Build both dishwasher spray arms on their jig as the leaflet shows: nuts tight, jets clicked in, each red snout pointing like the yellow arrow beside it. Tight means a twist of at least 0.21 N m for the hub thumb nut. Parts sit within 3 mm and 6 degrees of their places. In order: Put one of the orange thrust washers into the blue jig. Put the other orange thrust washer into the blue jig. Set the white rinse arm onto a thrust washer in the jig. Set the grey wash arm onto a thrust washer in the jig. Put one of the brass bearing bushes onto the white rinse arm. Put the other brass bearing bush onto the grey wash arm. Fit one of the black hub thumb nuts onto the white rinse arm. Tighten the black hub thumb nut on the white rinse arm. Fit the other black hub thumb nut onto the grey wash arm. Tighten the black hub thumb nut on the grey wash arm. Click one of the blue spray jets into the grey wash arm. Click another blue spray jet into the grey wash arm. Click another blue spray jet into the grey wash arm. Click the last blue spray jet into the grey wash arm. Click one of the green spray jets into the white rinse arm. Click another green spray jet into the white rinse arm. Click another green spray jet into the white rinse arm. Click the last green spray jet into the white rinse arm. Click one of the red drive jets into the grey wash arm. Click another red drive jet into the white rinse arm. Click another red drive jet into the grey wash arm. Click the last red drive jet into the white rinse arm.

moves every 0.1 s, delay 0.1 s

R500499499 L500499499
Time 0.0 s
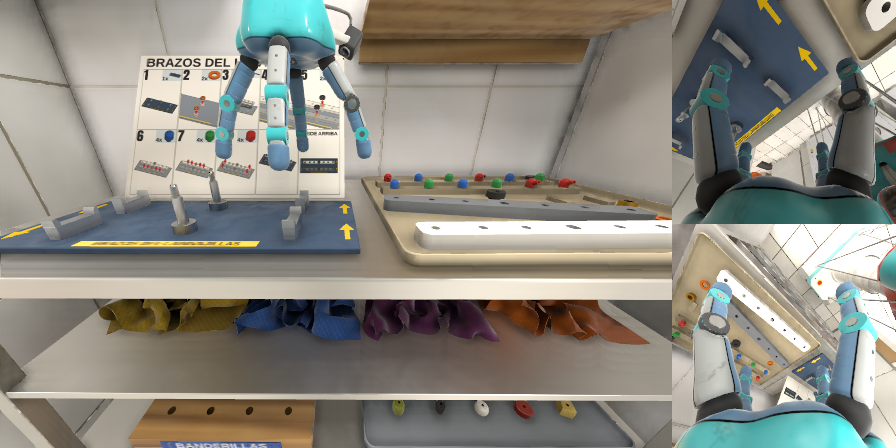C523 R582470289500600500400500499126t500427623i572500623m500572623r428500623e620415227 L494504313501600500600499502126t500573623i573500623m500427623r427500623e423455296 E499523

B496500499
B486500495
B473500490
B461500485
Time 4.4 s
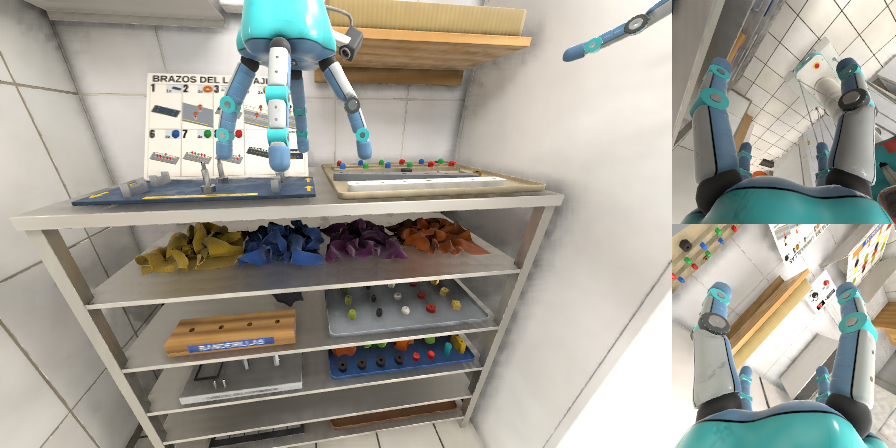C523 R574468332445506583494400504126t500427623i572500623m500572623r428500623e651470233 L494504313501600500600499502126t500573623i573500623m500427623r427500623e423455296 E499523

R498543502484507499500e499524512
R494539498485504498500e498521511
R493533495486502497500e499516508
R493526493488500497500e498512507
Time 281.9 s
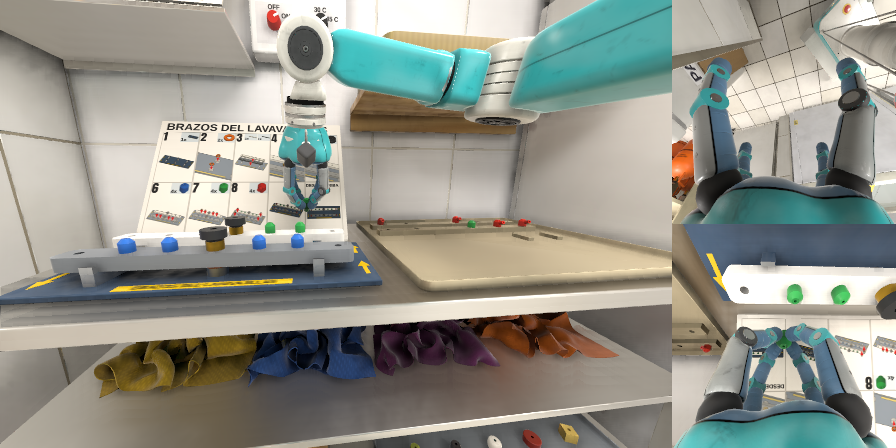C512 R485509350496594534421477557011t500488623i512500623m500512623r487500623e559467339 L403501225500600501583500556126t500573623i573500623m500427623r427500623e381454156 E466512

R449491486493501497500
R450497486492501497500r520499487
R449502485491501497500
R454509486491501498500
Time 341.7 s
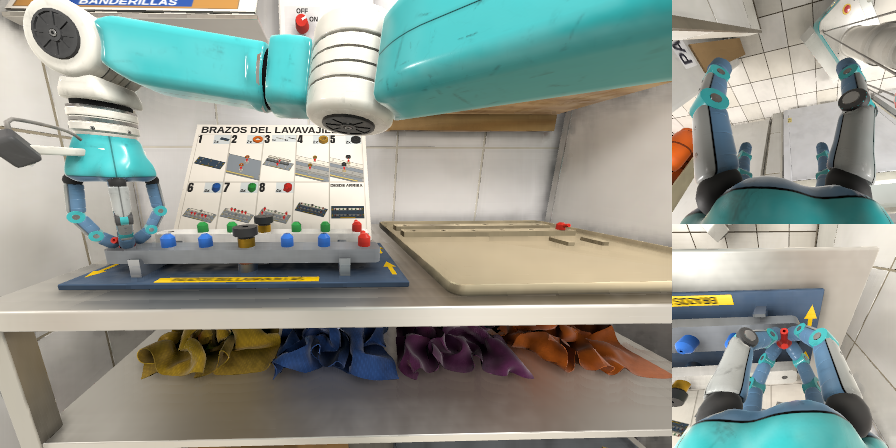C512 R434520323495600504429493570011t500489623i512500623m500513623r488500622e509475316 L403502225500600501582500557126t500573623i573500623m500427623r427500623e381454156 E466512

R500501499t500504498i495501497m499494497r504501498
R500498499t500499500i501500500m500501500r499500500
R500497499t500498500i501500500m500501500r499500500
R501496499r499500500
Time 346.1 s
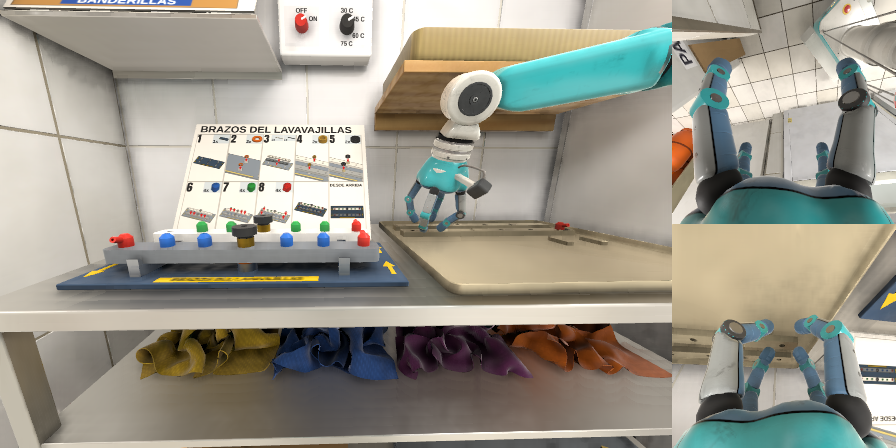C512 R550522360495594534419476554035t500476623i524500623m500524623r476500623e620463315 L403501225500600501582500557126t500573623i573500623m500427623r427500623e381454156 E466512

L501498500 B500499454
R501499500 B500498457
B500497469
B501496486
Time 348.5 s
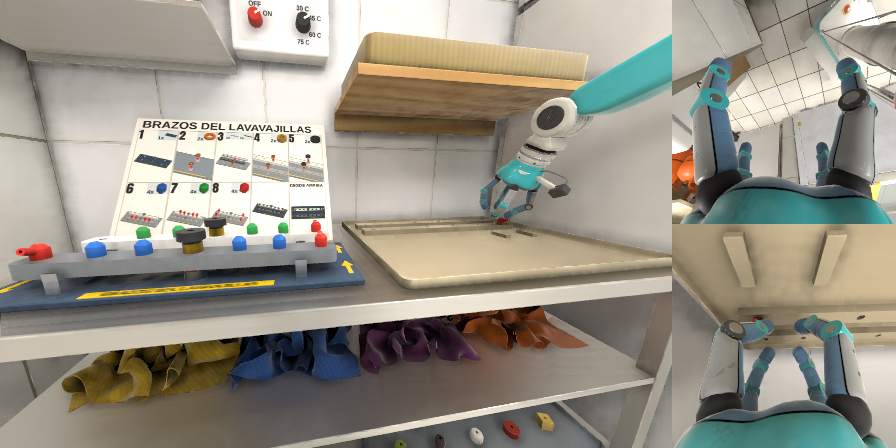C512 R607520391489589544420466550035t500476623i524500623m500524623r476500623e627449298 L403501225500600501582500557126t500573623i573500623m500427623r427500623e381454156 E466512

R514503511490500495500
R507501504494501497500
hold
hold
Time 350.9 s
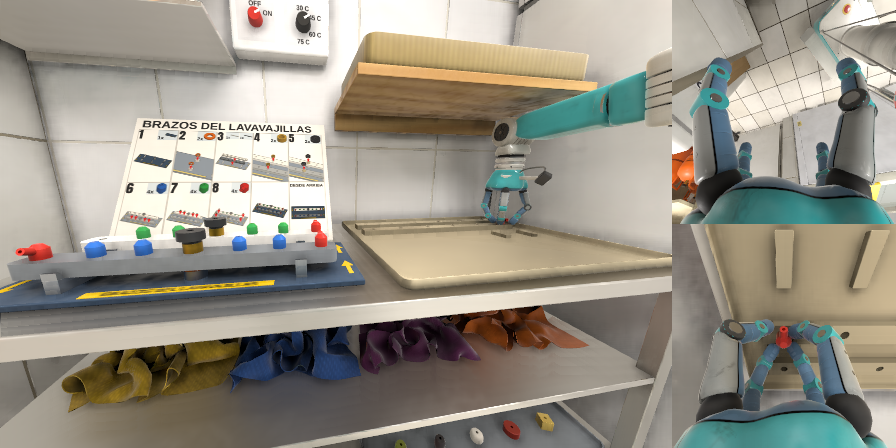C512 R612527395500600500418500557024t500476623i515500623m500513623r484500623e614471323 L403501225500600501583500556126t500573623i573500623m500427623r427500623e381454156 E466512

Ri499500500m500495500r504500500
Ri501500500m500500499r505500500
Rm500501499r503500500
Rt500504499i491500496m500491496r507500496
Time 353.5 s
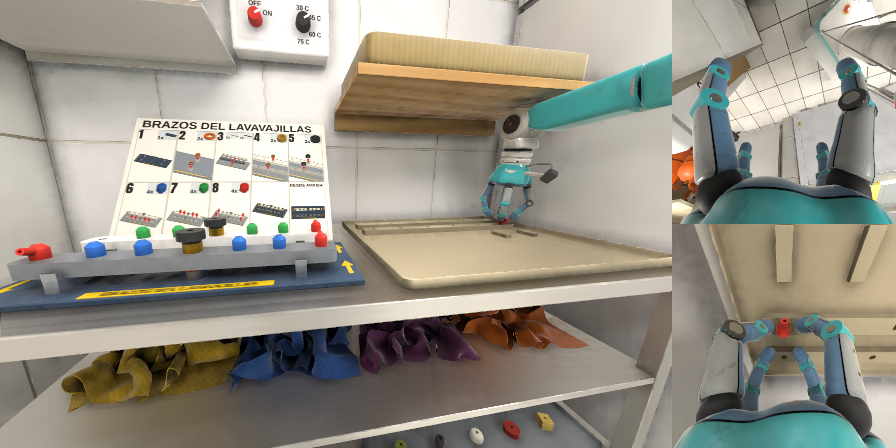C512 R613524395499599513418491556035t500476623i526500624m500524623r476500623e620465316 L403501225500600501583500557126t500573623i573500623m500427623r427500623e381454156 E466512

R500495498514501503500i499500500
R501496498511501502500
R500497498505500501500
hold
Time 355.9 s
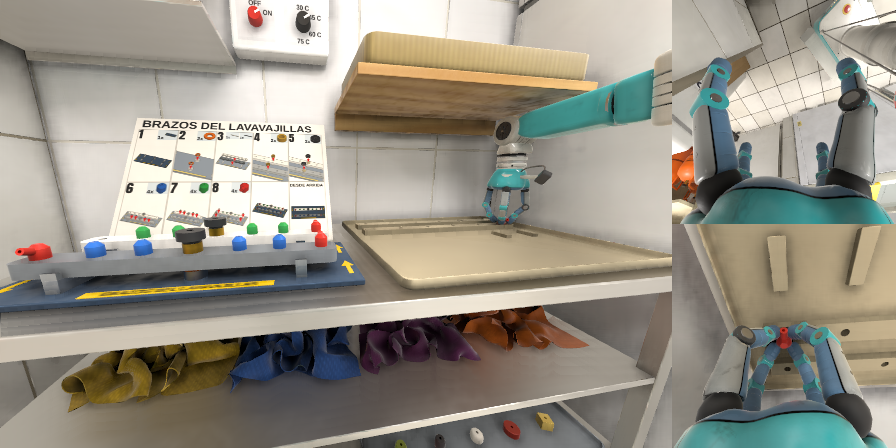C512 R613527394500600500422500563015t500486624i514500624m500514624r485500624e615471322 L403501225500600501583500556126t500573623i573500623m500427623r427500623e381454156 E466512

Rt500504497i492500496m500493496r506500497
Rt500510494i485500491m500485491r513500492
Rt500513493i480500488m500481489r517500489
Rt500512494i481500489m500482490r516500490
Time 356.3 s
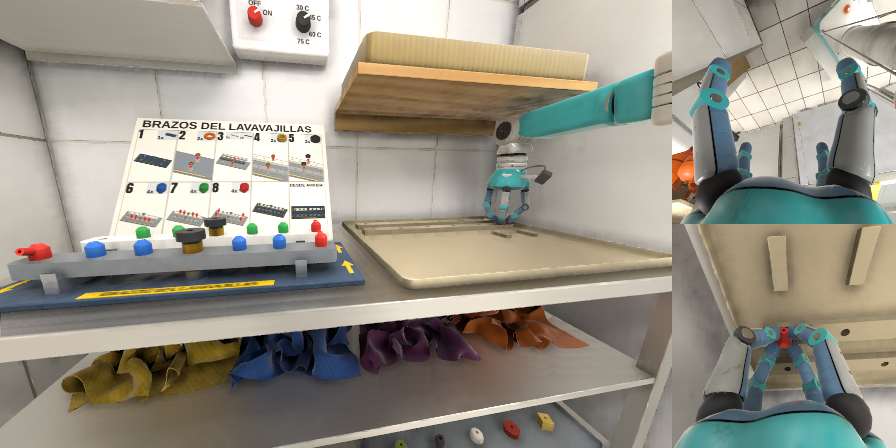C512 R613527394500600500422500563013t500487623i513500624m500513623r487500623e615471322 L403501225500600501583500556126t500573623i573500623m500427623r427500623e381454156 E466512

R500497500
R500493500i481500489m500482490r516500490
R501489499502500500500i480500488r517500490
R500490498508500502500t500512494
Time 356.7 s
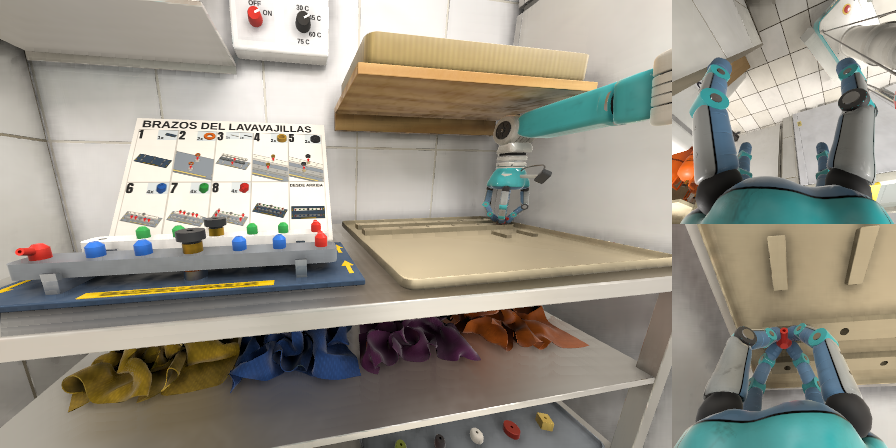C512 R613526394500600500422500563011t500488623i512500623m500512623r488500623e615470321 L403501225500600501583500557126t500573623i573500623m500427623r427500623e381454156 E466512

R498494497514501503500m500481490
R495496496517501503500t500513493i479500487m500480489r518500489
R490497494518501504500
R483497491518501504500
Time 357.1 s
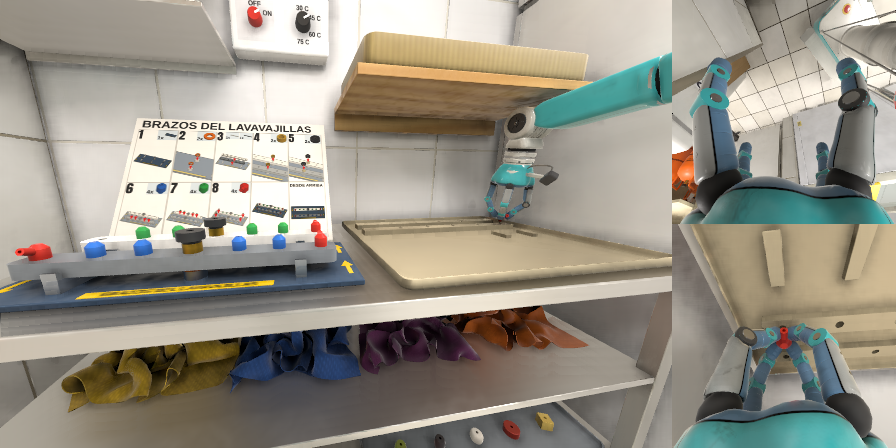C512 R611524394497598521423484562011t500488623i512500623m500512623r488500623e624460309 L403501225500600501583500557126t500573623i573500623m500427623r427500623e381454156 E466512

R476497487517501504500
R465496483514501504500
R455495479511501504500e503484484
R451495478507502503500
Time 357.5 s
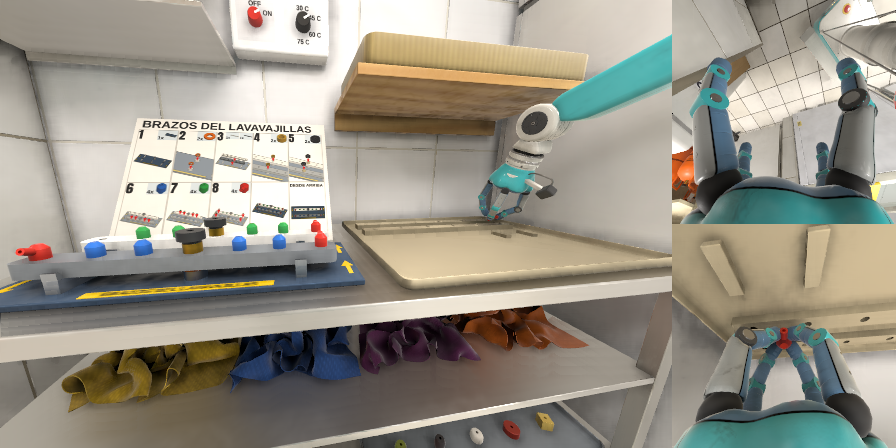C512 R598523388493590544426466558011t500488623i512500623m500512623r488500623e626449300 L403501225500600501582500557126t500573623i573500623m500427623r427500623e381454156 E466512

R450494478504502503500
R451493478501502502500
R450491478499502502500
R451490478498502501500
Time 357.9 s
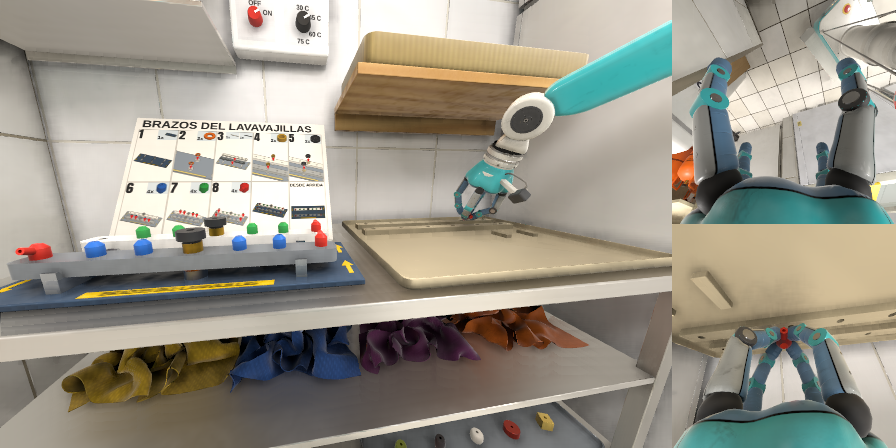C512 R579521380491587549428460557011t500488623i512500623m500512623r488500623e626449300 L403501225500600501583500556126t500573623i573500623m500427623r427500623e381454156 E466512

R452489479498502501500
R451488479498502502500
R451488479497502502500
R451489479497502501500
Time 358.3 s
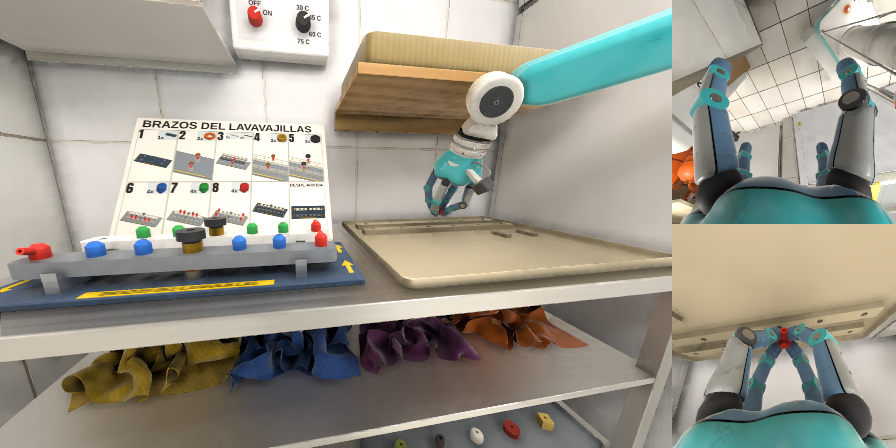C512 R555516369491588546431461561011t500488623i512500623m500512623r488500622e622460312 L403501225500600501583500557126t500573623i573500623m500427623r427500623e381454156 E466512

R451489479498502501500e470528536
R451490480498502501500e465525535
R450491480498502501500e458521534
R449493482498502501500
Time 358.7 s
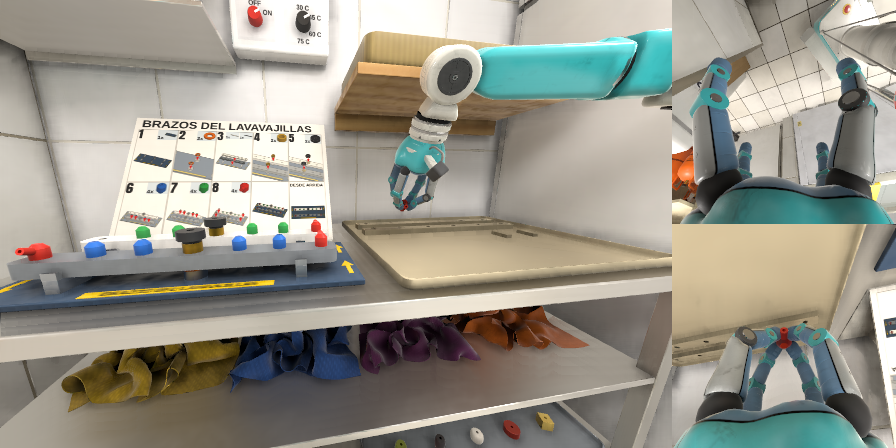C512 R536512361491589544434462564011t500488623i512500623m500512623r488500622e612469324 L403501225500600501583500557126t500573623i573500623m500427623r427500623e381454156 E466512

R448494484499503501500
R448495487498503501500
R448495490497502500500
R447495493496502500500e441498512
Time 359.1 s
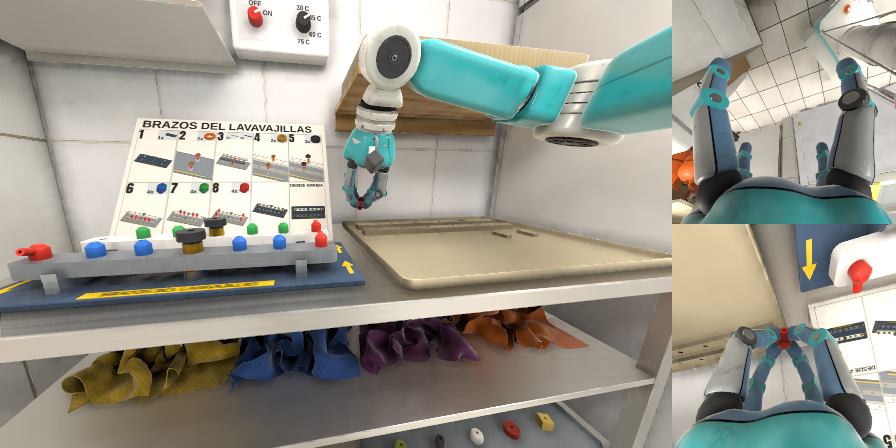C512 R510510354492591541437463568011t500488623i512500623m500512623r488500622e582477338 L403502225500600501583500556126t500573623i573500623m500427623r427500623e381454156 E466512

R446495496496503500500e445492507
R446495499494503499500e442492502
R446496501492503499500
R446496502490503499500
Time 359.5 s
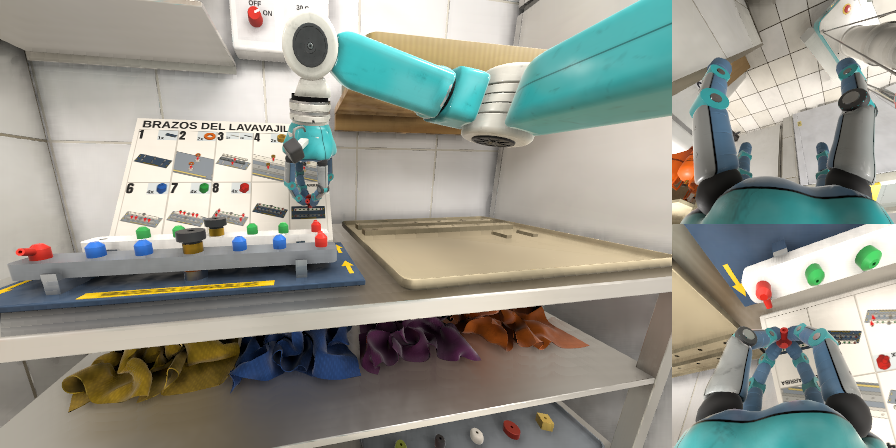C512 R486510353495594534440470574011t500488623i512500623m500512623r488500622e556475339 L403502226500600501582500557126t500573623i573500623m500427623r427500623e381454156 E466512

R447497501487503498500
R451496500484502498500m501481488
R459497499484502499500m501481488
R470497498486502500500m501480488
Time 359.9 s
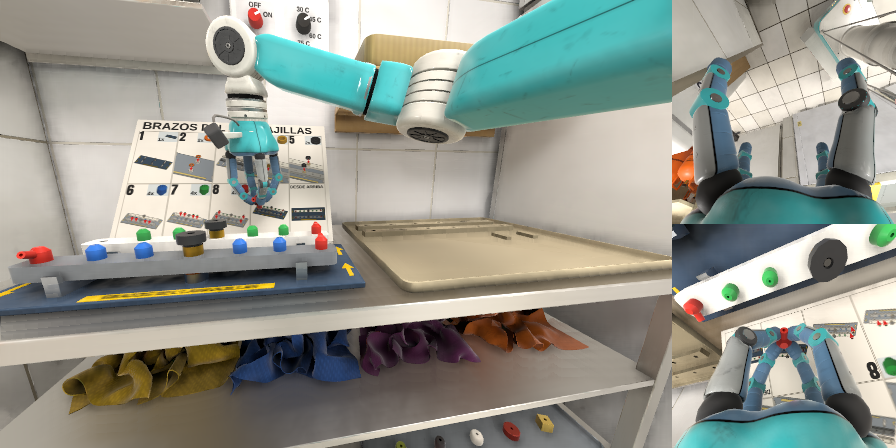C512 R464510353500599513442489581011t500488623i512500623m500512623r488500622e531473332 L403502225500600501583500557126t500573623i573500623m500427623r427500623e381455156 E466512

R481497497489501500500m501481488
R491498498m501481488
Rm501481488
Rm501481489
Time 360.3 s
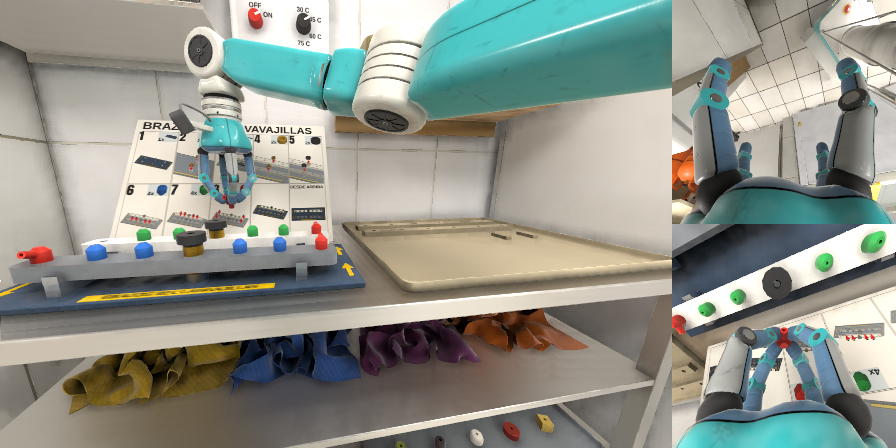C512 R457509351500600500443500582011t500488623i512500623m500512623r488500622e523472327 L403502225500600501583500556126t500573623i573500623m500427623r427500623e381455156 E466512

Rm501481489
Rm501481488 B500500501
Rm502481488 B499500509
Rm502481488 B499500524
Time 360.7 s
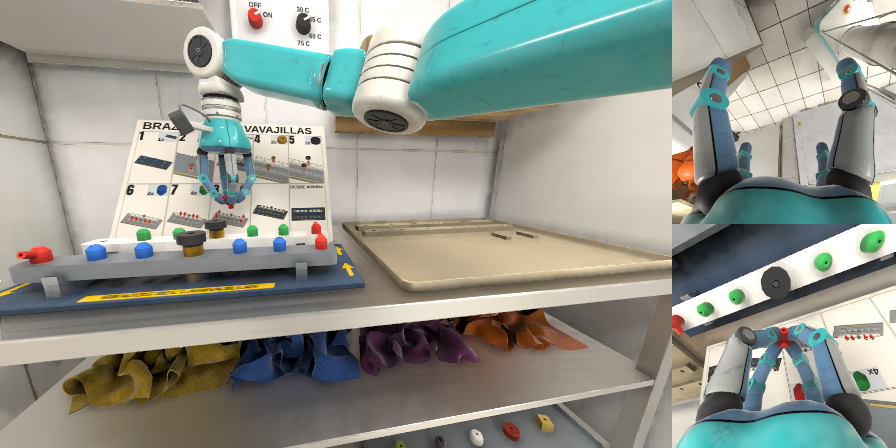C512 R457509352500600500443500582011t500488623i512500623m500512623r488500622e523472327 L403502225500600501583500557126t500573623i573500623m500427623r427500623e381454155 E466512

R500497498500500500500m502481489 B498500541
R499498498i479499487m502481489 L500499497 B497502554
Ri479499487m502481489 B497503561
R499499499i479499487m502481488r518499490 B498505566
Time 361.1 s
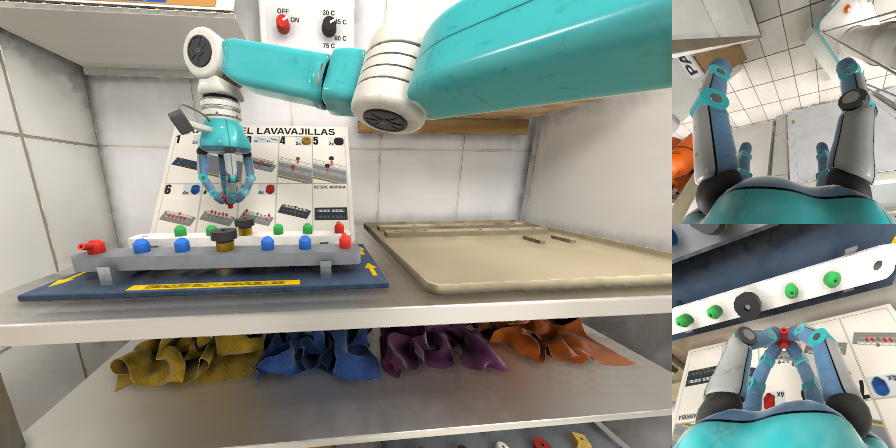C512 R456509352500600500443500582011t500488623i512500623m500512623r488500622e523472327 L402502225500600501582500557126t500573623i573500623m500427623r427500623e381455156 E466512

Ri479499487m502481488r518499490 B498507565
Ri479499487m502481488r518499490 B498510556
Ri479499487m502481489r518499490 B498512545
Ri479499487m502481489r518499490 B499514532
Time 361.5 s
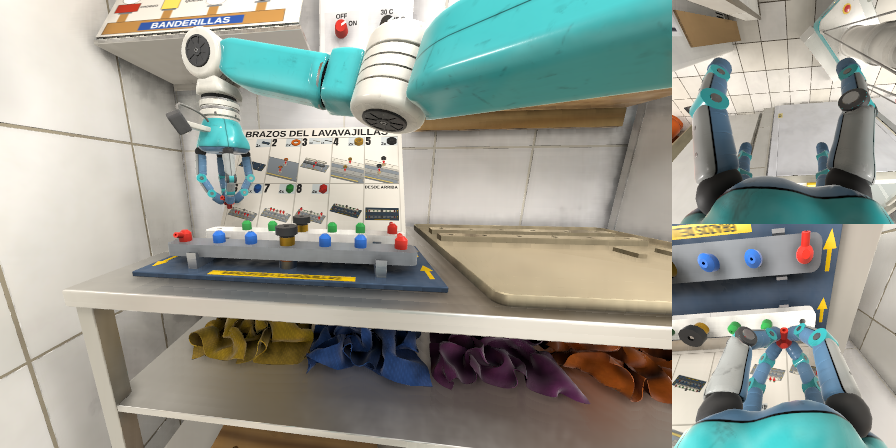C512 R456509351500600500443500582011t500488623i512500623m500512623r488500623e523472327 L402502225500600501583500557126t500573623i573500623m500427623r427500623e381454156 E466512

R501499501i479499487m502481489r518499490 B500515516
R502499501i479499487m502481488 L500499502
Ri479499487m502481488r518499489
Ri479499487m502481489r518499490
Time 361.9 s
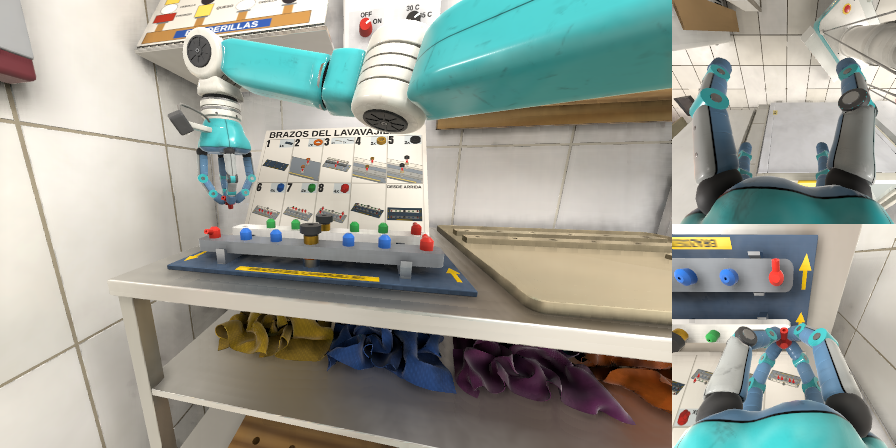C512 R457510351500600500443500582011t500488623i512500623m500512623r488500623e523472327 L403502226500600500583500556126t500573623i573500623m500427623r427500623e381454156 E466512

Ri479499487m502481489r518499490
Ri479499487m502481489r518499490
Ri479499487m502481489r518499490 L501498499
Ri479499487m502481489r518499490
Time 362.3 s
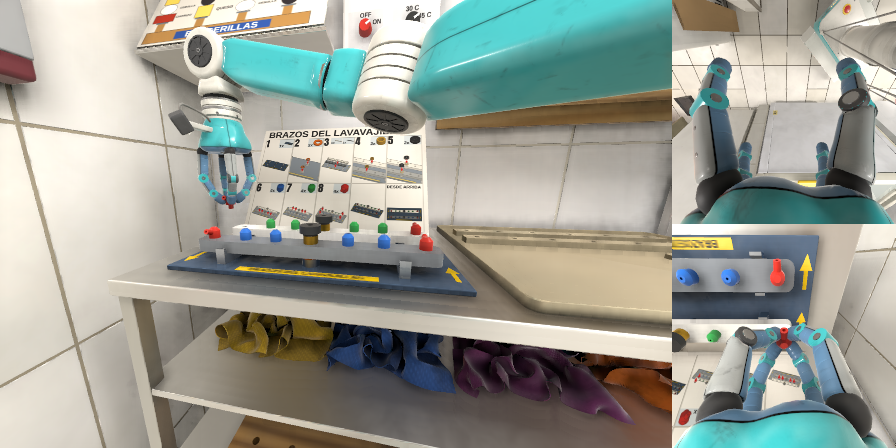C512 R457510352500600500443500582011t500488623i512500623m500512623r488500623e523472327 L402503226500600501582500557126t500573623i573500623m500427623r427500623e381455156 E466512

Ri479499487m502481489r518499490
Ri479499487m502481489r518499490
R501499500i479499487m502481489r518499490 B500500500
R502500503i479499487m502481489r518499490
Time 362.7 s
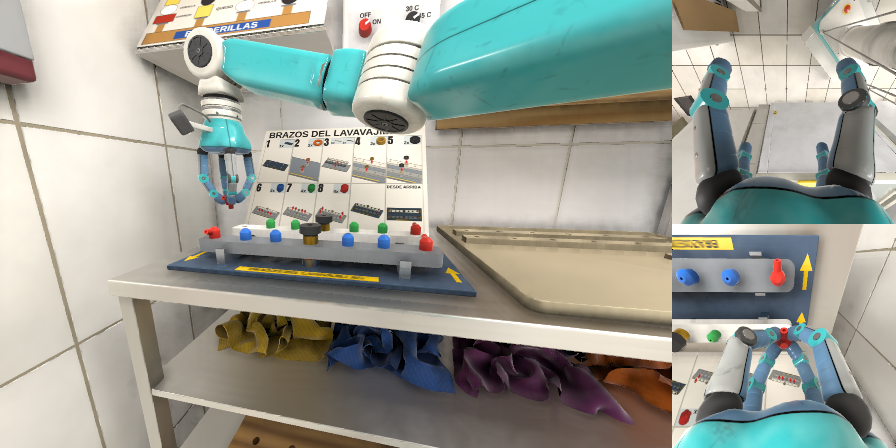C512 R457510352500600500443500582011t500488623i512500623m500512623r488500623e523472327 L403502225500600501583500556126t500573623i573500623m500427623r427500623e381455156 E466512

R504501507i479499487m502481489r518499490
R506503512i479499487m502481489r518499490
R507506514i479499487m502481489r518499490
R506507511i479499487m502481489r518499490
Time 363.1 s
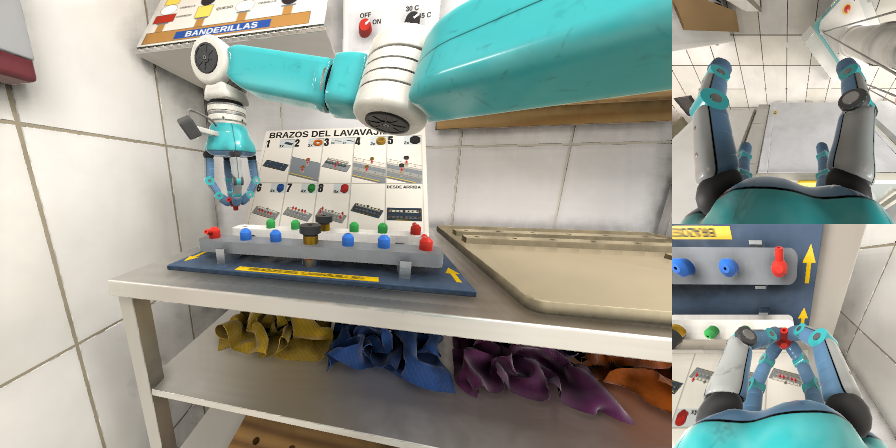C512 R458511356500600500443500582011t500488623i512500623m500512623r488500623e524473328 L403502225500600501583500557126t500573623i573500623m500427623r427500623e381455156 E466512

R504507506i479499487m502481489r518499490
R502503502i479499487m502481489r518499490
Rt501513493i479499487m502481489r518499490
R500498500t501513493i479499487m502481489r518499490
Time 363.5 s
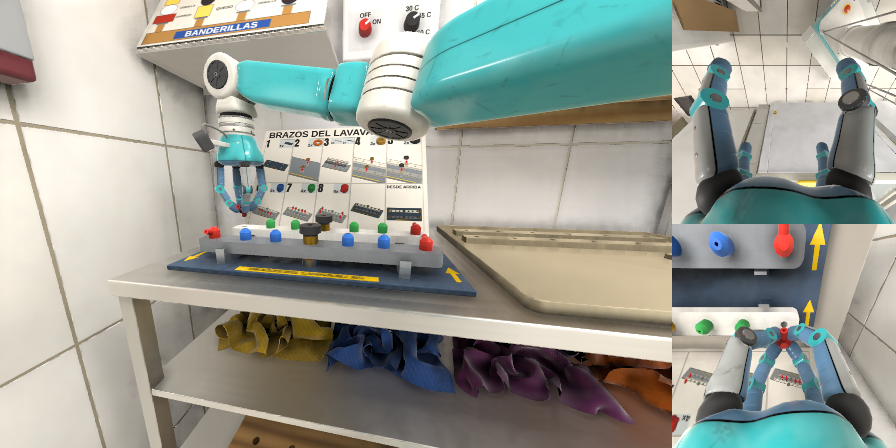C512 R460514358500600500443500582011t500488623i512500623m500512623r488500623e524474328 L403502225500600501583500557126t500573623i573500623m500427623r427500623e381455156 E466512

Rt501513493i479499487m502481489r518499490
Rt501513493i479499487m502481489r518499490
Rt501513493i479499487m503481489r518499490
Rt501513493i479499487m503481489r518499490
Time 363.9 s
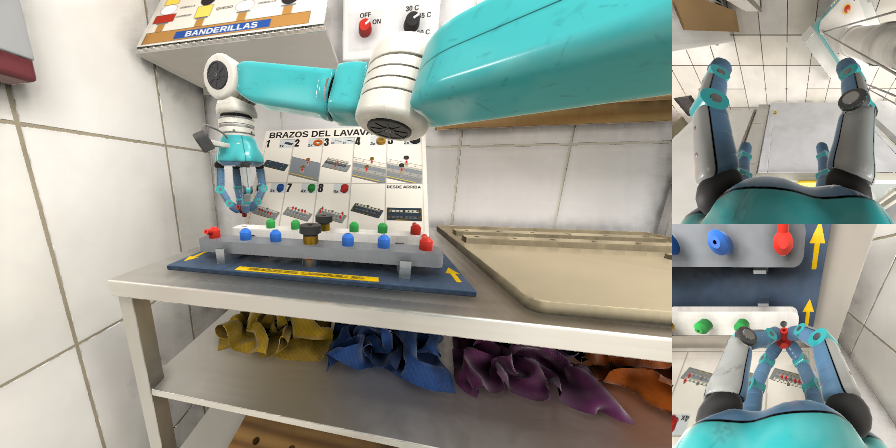C512 R460514358500600500443500582011t500488623i512500623m500512623r488500623e524474328 L403502225500600501582500557126t500573623i573500623m500427623r427500623e381455156 E466512

R501497498t501513493i479499487m503481489r518499490
Rt501513493i479499487m503481489r518499490
Rt501513493i479499487m503481489r518499490
Ri479499487m503481488r518499489
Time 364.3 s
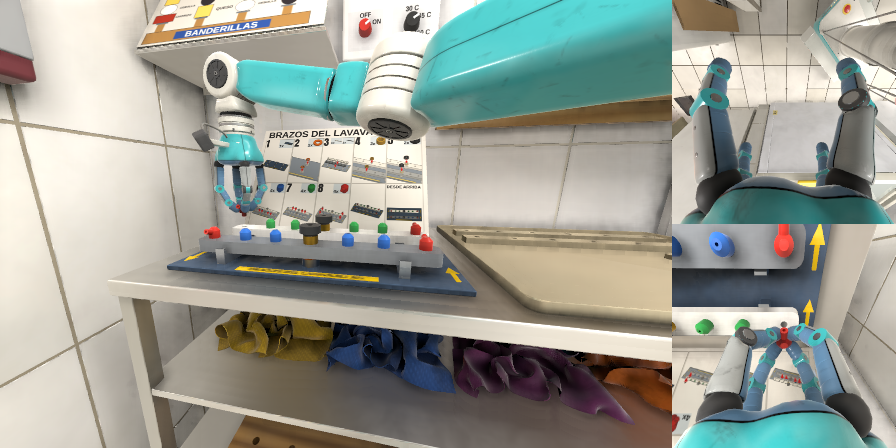C512 R460514358500600500443500582011t500488623i512500623m500512623r488500623e524474328 L403502225500600501583500557126t500573623i573500623m500427623r427500623e381455156 E466512

Rt501513493i479499487m503481489r518499490
Rt501513493i479499487m503481489r518499490
R500500499t501513493i479499487m503481489r518499490
R500504499t501513493i479499487m503481489r518499490
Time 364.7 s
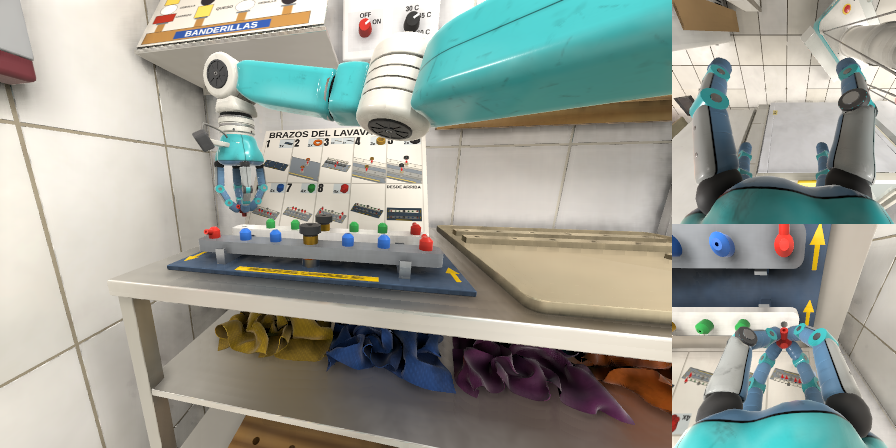C512 R460514358500600500443500582011t500488623i512500623m500512623r488500623e524474328 L403502225500600501583500557126t500573623i573500623m500427623r427500623e381455156 E466512

R500508499501501500500t501513493i479499487m503481489r518499490
R500508499t501513493i479499487m503481489r518499490
R500507499t501513493i479499487m503481489r518499490
R500506499t501513493i479499487m503481489r518499490
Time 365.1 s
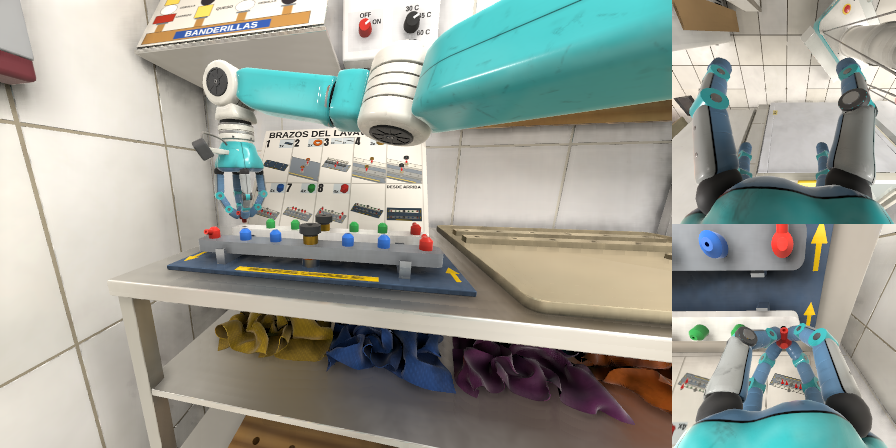C512 R460518358500600501444499583011t500488623i512500623m500512623r488500623e525476328 L403502225500600501583500557126t500573623i573500623m500427623r427500623e381455156 E466512

R501504499t501513493i479499487m503481489r518499490
R501501499t501513493i479499487m503481489r518499490
Rt501513493i479499487m503481489r518499490
Ri479499487m503481489r518499490
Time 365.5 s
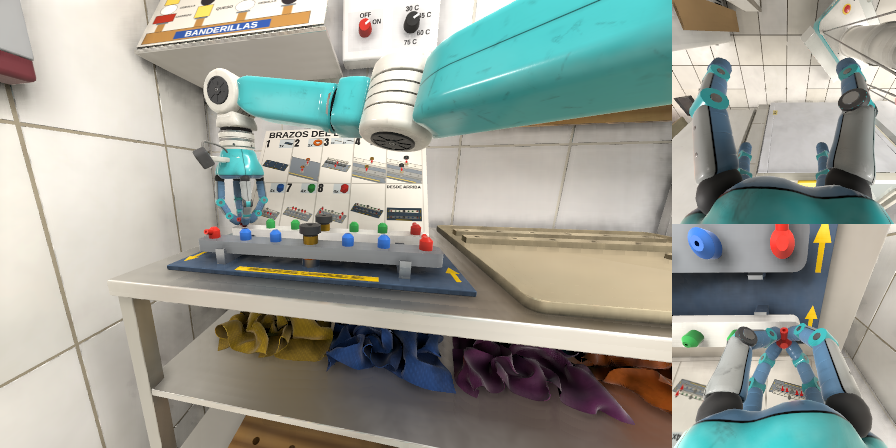C512 R460520358500600501444499583011t500488623i512500623m500512623r488500623e525477329 L403502225500600501583500557126t500573623i573500623m500427623r427500623e381455156 E466512

Ri479499487m503481489r518499490
R500500499i479499487m503481489r518499490
R500504499i479499487m503481489r518499490
R501505499i479499487m503481489r518499490
R501503499t501513493i479499488m503481489r518499490
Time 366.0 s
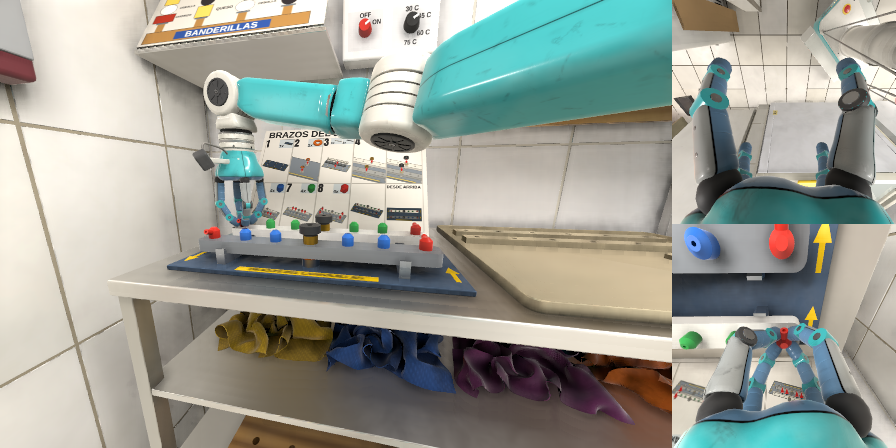C512 R459521358500600501444499583011t500488623i512500623m500512623r488500623e525478329 L403502225500600501583500557126t500573623i573500623m500427623r427500623e381455156 E466512

R500502499t500507496i489499494m502490495r509499495
R500499499t500499500i499500500m500499500r501500500
R500497499t500498500i501500500m500501500r499500500
R500496499t500499500
R500494499
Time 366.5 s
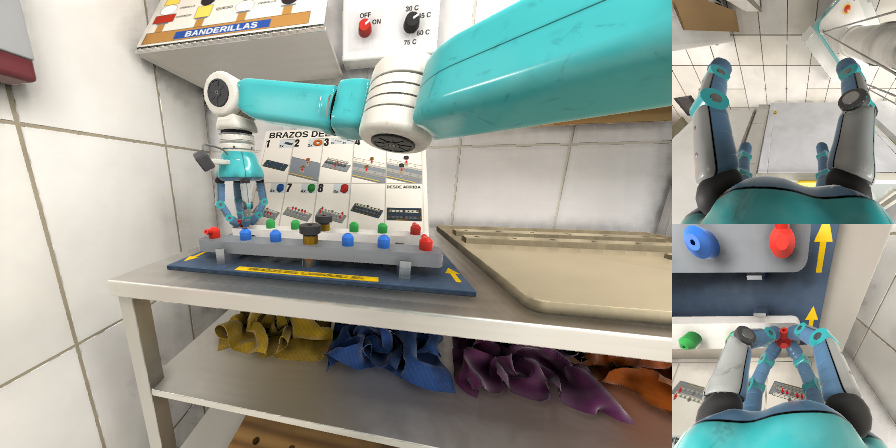C512 R460521358500600501444499583014t500486623i513500624m500514624r486500623e525478329 L403502225500600501583500557126t500573623i573500623m500427623r427500623e381455156 E466512

R500493499
R501494499
hold
R501497499t500501499i499500499
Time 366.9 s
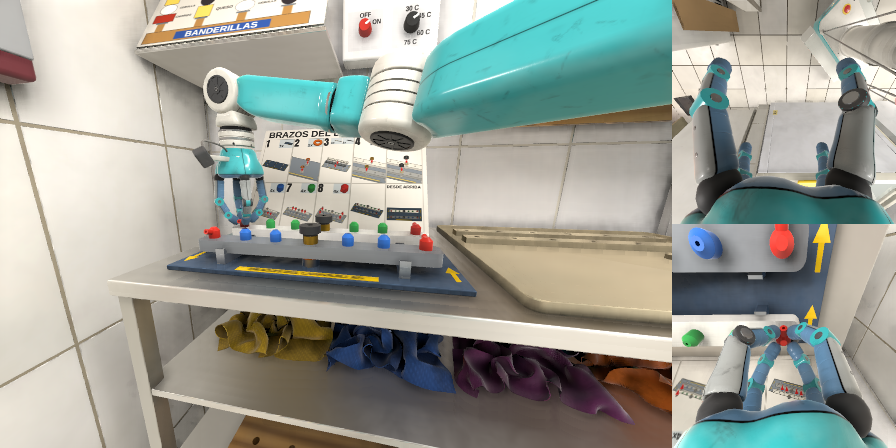C512 R460520358500600501444499583015t500486623i514500624m500514623r486500623e525477329 L403502225500600501583500557126t500573623i573500623m500427623r427500623e381455156 E466512

hold
hold
R500490499501500500500t500492500i509500499m500508500r492500500
R501480499t500490501i513500499m500510500r490500500
R505469495501500500500i511500500
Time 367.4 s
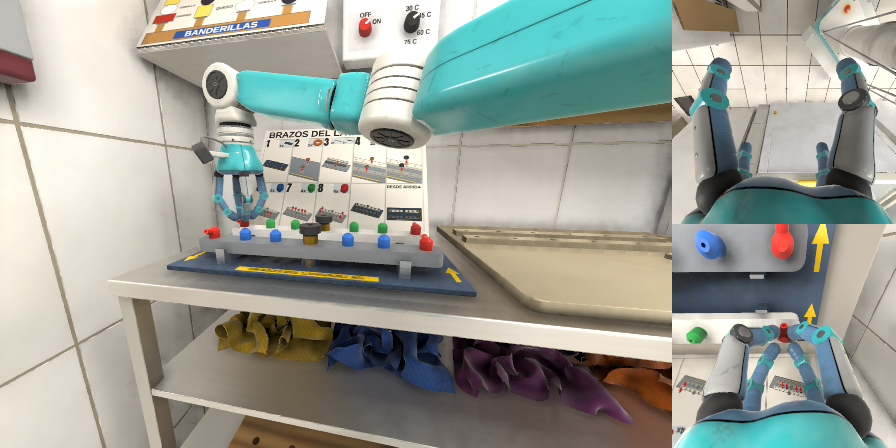C512 R460516358500600502444499583026t500480623i519500622m500519623r481500623e525475329 L403502225500600501583500557126t500573623i573500623m500427623r427500623e381455156 E466512

R510463490502500500500t500497500i504500501m500504500r496500500
R518460483504500499500t500491500i508500501m500510500r491500500e523479510
R525461476506500499500t500486500i512500500m500514500r486500500e532472512
R529469473507500499500t500488500e535472511 L501499499
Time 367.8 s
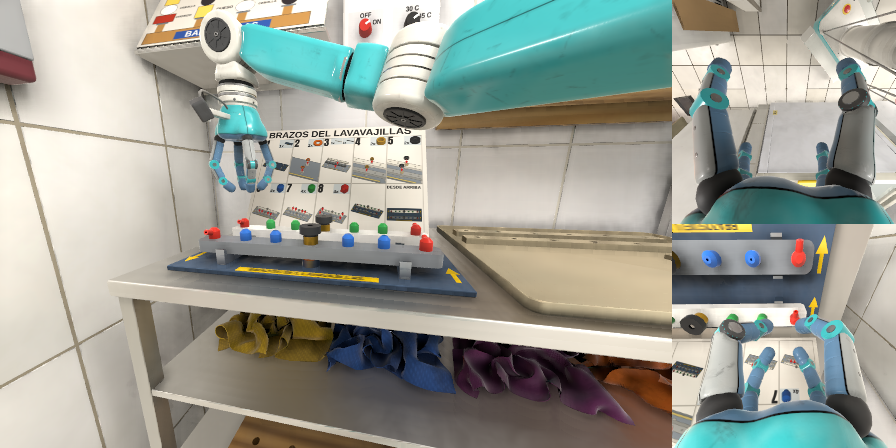C512 R467500351501600508444494582046t500470623i529500623m500529623r471500623e534466332 L403503225500600501582500557126t500573623i573500623m500427623r427500623e381455156 E466512

R528481474506500498500e532475507
R521493480504500498500e524479503
R513503487502500499500e515487501
R506504493
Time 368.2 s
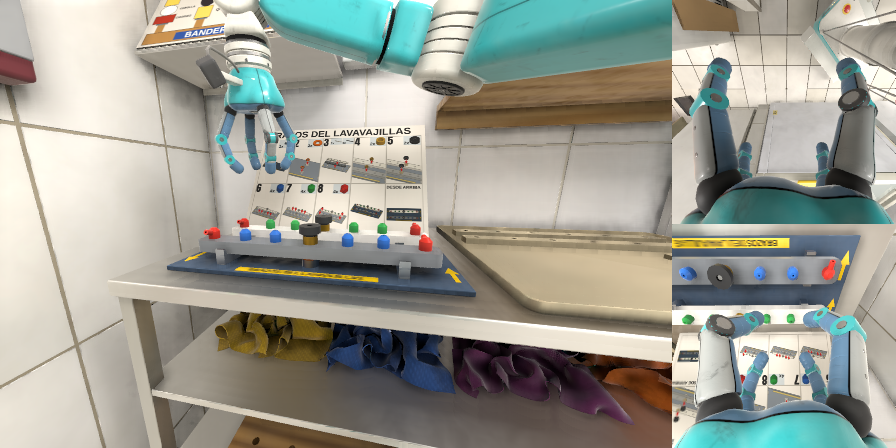C512 R476496343503599515444489582060t500463623i536500623m500537623r463500623e545457335 L403502225500600501583500556126t500573623i573500623m500427623r427500623e381455156 E466512

hold
hold
hold
hold
